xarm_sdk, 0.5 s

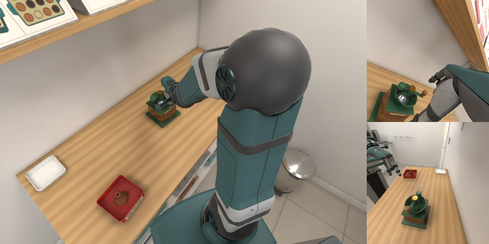R 571 -1 269, 38 -1 -93, 92 -3 38, 67, tips 15 -10 123, 15 101 125, 7 43 74. Camera 9 145 803, 58 -23 -78, -37 -93 0
arm.set_servo_cartesian([571.5, -0.6, 268.6, 157.7, -0.1, 88.2])
arm.set_gripper_position(592)
arm.move_thumb(15.1, -9.7, 123.4)
arm.move_index(15.2, 101.0, 125.2)
arm.move_middle(6.6, 43.2, 74.2)

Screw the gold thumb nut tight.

arm.set_servo_cartesian([559.2, -0.8, 271.8, 155.8, 0.0, 88.2])
arm.set_gripper_position(618)
arm.move_thumb(15.5, -12.7, 122.6)
arm.move_index(15.7, 105.3, 123.7)
arm.move_middle(6.6, 43.5, 73.6)
